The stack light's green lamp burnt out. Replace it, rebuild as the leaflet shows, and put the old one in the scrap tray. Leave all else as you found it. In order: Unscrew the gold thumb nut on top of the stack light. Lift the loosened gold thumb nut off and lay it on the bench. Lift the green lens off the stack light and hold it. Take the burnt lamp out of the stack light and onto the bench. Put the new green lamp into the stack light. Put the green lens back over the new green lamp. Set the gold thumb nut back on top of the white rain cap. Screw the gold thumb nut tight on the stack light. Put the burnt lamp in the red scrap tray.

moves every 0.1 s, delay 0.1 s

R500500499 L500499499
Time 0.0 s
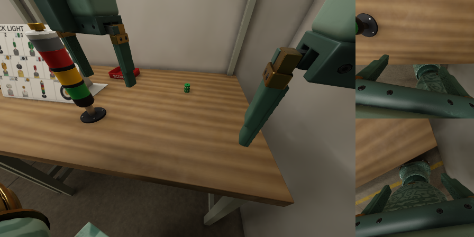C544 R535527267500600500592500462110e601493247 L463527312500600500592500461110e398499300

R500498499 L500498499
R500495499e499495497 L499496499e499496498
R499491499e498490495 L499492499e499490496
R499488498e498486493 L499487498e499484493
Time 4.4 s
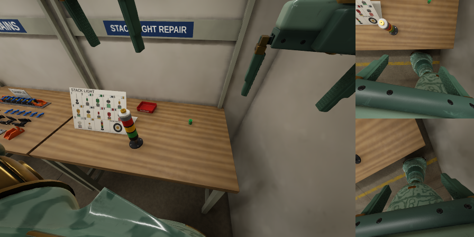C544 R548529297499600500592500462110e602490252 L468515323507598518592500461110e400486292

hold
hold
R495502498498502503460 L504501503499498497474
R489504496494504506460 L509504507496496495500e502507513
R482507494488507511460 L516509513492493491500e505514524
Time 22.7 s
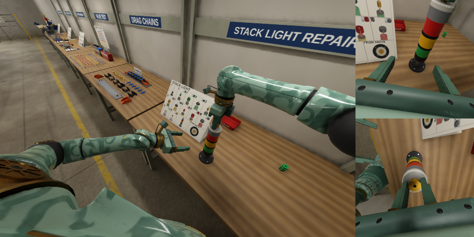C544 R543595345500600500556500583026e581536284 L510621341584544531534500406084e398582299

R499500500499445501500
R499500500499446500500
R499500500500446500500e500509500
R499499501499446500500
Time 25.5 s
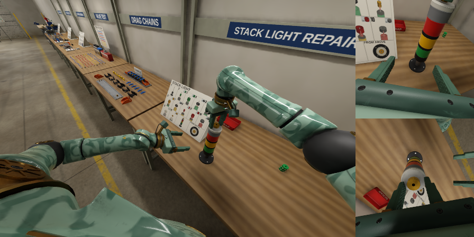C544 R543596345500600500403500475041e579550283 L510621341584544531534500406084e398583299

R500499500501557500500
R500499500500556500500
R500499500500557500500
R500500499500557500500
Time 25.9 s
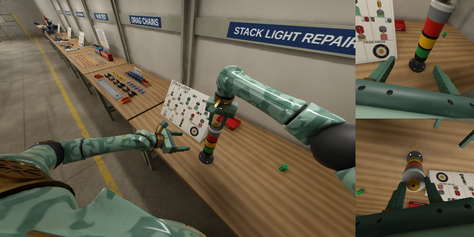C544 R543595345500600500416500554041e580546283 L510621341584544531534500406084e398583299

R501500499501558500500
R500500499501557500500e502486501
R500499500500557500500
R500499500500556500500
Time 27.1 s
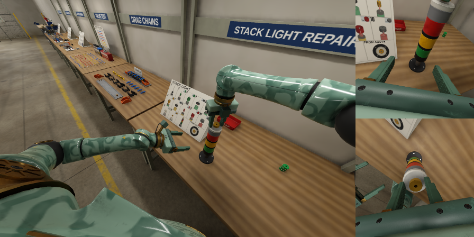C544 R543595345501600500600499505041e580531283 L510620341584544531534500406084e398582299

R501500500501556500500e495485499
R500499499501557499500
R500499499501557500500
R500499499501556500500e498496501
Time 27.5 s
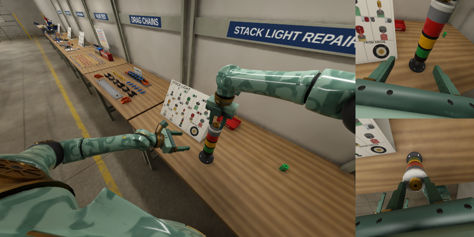C544 R543595345501600500571500429041e577525283 L510621341584544531534500406084e398582299

R500499500500556500500
R500500500500557500500e498497499
R500500499501545500500
R500499499501522500500
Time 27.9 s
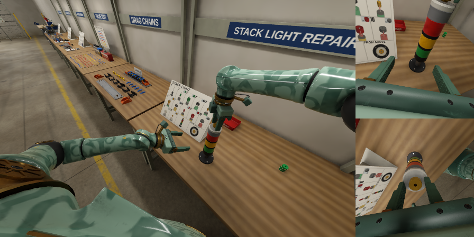C544 R543596345500600500498500400041e576524283 L510621341584544531534500406084e398583299

R500499500500506500500
hold
R500500500500499500460
hold
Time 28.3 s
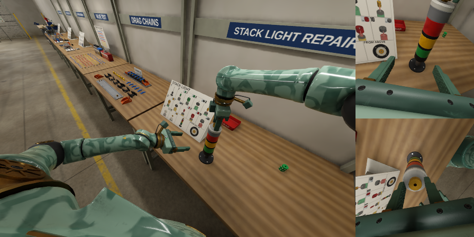C544 R543596345500600500486500401040e576523283 L510621341584544531534500406084e398583299

hold
hold
R501499500500488500500
R501499500500466500500
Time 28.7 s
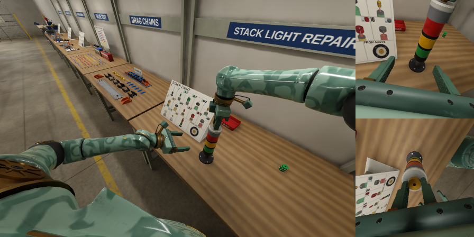C544 R543596345500600500489500401027e576523283 L510621341584544531534500406084e398583299

R501499500500449500500
R501499501500443500500
R501499501499443500500
R500499502499442500500
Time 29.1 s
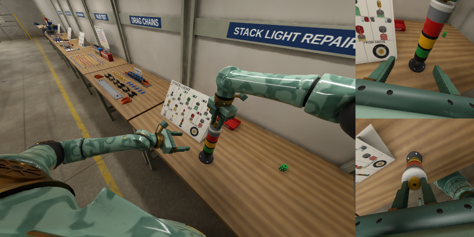C544 R543596345500600500557500418027e579527284 L510621341584544531534500406084e398583299

R500499502499442500500
R500499502499442500500
R499499502499442500500e501511500
R499499502500442500500
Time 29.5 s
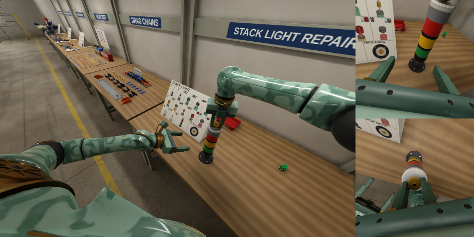C544 R543596345500600500599500487027e581533284 L510621341584544531534500406084e398583299

R498499503500443501500
R498499503500443501500
R497499502500442501500
R497499502500442501500
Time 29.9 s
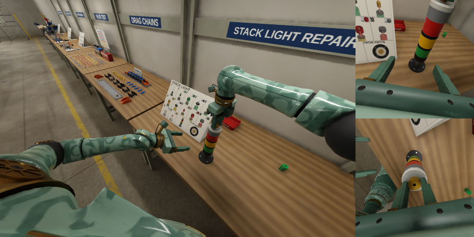C544 R544595345501600500576500565027e581538284 L510621341584544531534500406084e398583299

R497499502500443501500
R496499502500443501500
R496499501499442501500e497509500
R496499501499442501500e497508500
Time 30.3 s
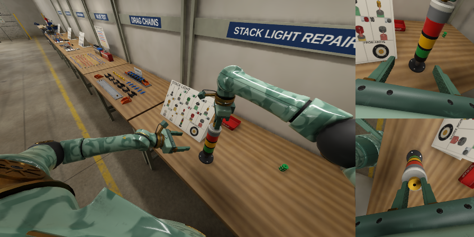C544 R544595345501600500504500600027e581543283 L510621341584544531534500406084e398583299

R496499501499442501500e497509500
R496499500499441501500
R496499500499442501500
R496499500499442501500
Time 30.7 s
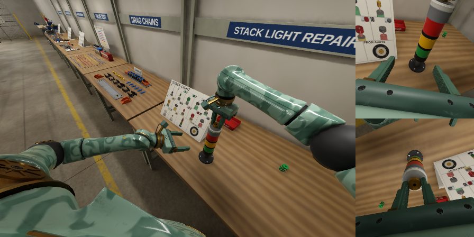C544 R544595345501600501428500570027e580547283 L510621341584544531534500406084e398583299

R496499499499442501500
R497499499499442500500
R497499499499443500500
R497499499499441500500
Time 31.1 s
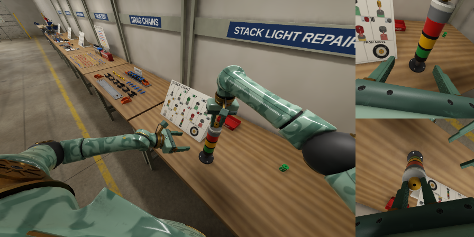C544 R544595345500600500400500494027e579551283 L510621341584544531534500406084e398582299

R497499499499442500500
R498499499499442500500
R498499499499454500500
R498499499500477500500
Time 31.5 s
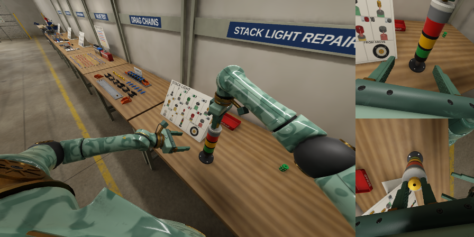C544 R544595345500600500437500423027e577555283 L510621341584544531534500406084e398582299

hold
R499499500500499501500
hold
hold
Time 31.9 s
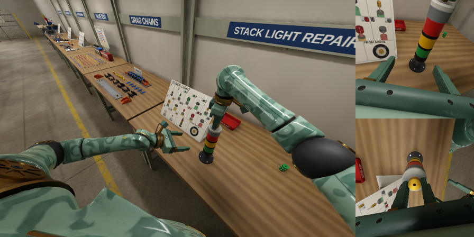C544 R543595345500600500446500416027e577556283 L510621341584544531534500406084e398582299

hold
R499499500500500500515
R499499500500500500514
hold
R500499499
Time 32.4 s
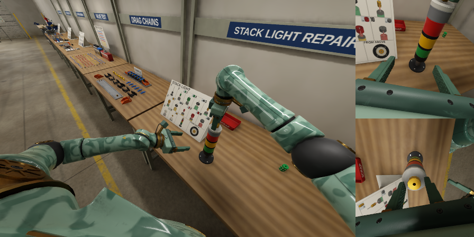C544 R543595345501600500446500416040e576556283 L510621341584544531534500406084e398582299

R500499499500513500500
R500500499500535500500
R500500500500551500500
R500499500501557500500
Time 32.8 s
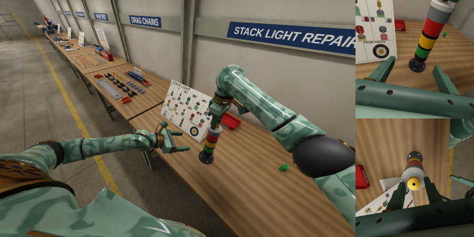C544 R543595345500600500429500430040e577555283 L510621341584544531534500406084e398583299

R501499499501557500500
R501499499501557500500
R500500499500557500500
R500499500500557500500
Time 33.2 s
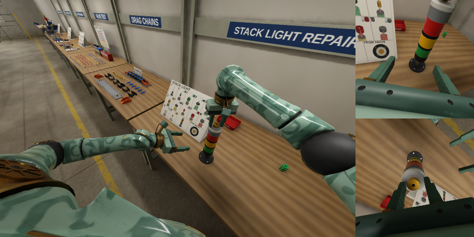C544 R543595345500600500400500505040e579551283 L510621341584544531534500406084e398583299

R500499500501557500500
R500499500501556500500
R500500499500557500500
R501500499500558500500
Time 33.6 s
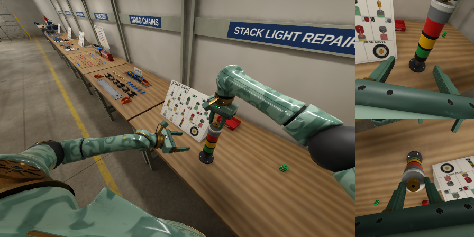C544 R543595345500600500437500577040e580547283 L510621341584544531534500406084e398583299

R500500499500557500500
R500499500501557500500
R500499499500557500500
R500499499500557500500
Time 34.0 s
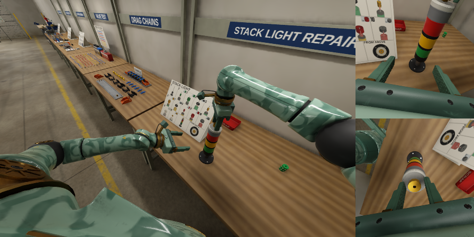C544 R543595345500600500516500599040e581543283 L510621341584544531534500406084e398583299

R500499500500557500500
R500499500501557499500e499485500
R500499499501556500500
R500500499500557500500
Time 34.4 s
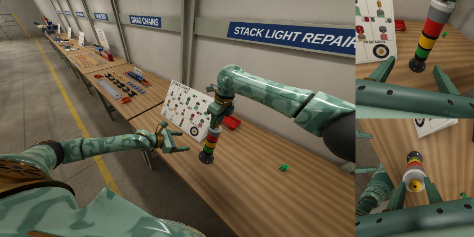C544 R543595345500600500584500555040e581538283 L510621341584544531534500406084e398583299

R501500499500556500500
R500499500501556500500
R500499499501556500500
R500499499500557500500e495485500 Le500500500
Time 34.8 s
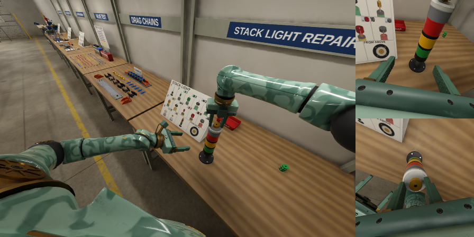C544 R543595345500600500597500475040e580533283 L510621341584544531534500406084e398583299

R500499499500557500500
R500499500501556500500
R500500500501556500500
R501499500501557500500
